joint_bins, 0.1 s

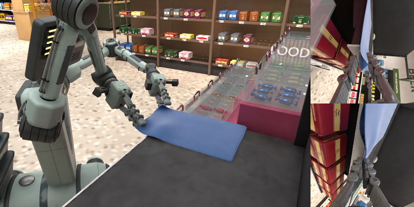R joints 159 10 -125 139 112 -102 58, 361 -231 969, 38 -83 -40, 31 -29 91, 2. L joints 107 41 -106 113 -1 21 19, 475 -117 964, -2 -98 -21, 21 -21 96, 25. Torso joints 232. Camera 243 -920 1350, 21 89 -41, 97 -24 -1

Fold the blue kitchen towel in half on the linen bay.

128 128 128 128 128 128 128 1 128 128 128 128 128 128 128 93 128
